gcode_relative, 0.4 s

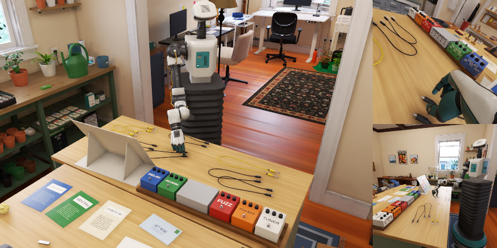R 561 -174 32, 4 22 -97, 100 -8 2, 13, tips 15 27 124, 15 66 125, 7 44 73, -10 40 66, -22 39 59. Base. Camera 2079 -318 1051, -87 9 -48, 10 99 0

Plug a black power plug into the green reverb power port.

G91 G1 X-1.8 Y0.5 Z4.4 A-9.7 B1.9 C-0.3 S13.4
M100 (little) -0.2 0.0 0.9
